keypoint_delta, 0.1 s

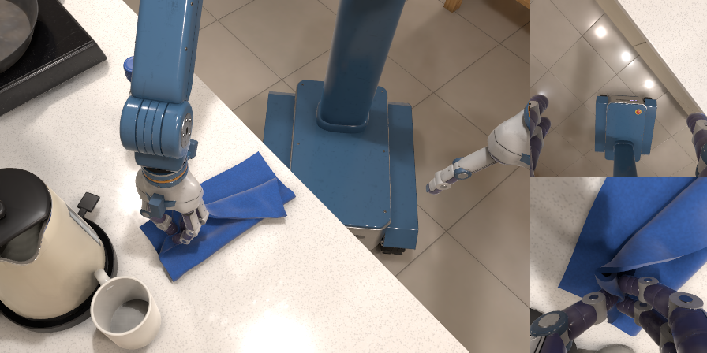R -121 731 331, -2 99 -12, 96 -2 -28, 0, tips 0 -8 145, 12 7 145, -12 5 147. L 309 577 321, 0 100 0, -100 0 8, 126, tips 0 75 145, 12 -74 147, -12 -74 147. Camera 765, 2 86 50, 100 -2 0

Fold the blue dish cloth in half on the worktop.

R500500500t500519488i500489494m500484490 L500500500
